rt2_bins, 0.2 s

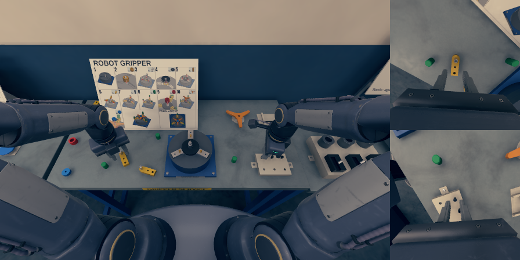R 354 -268 60, 0 0 -100, 96 -26 0, 21. L 351 284 59, 1 0 -100, 51 -86 1, 38. Base. Head 0 54. Camera 45 0 647, 58 0 -81, 0 -100 0

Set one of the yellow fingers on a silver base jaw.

0 128 128 128 128 128 128 205 127 128 116 128 128 128 168 128 128 128 128 128
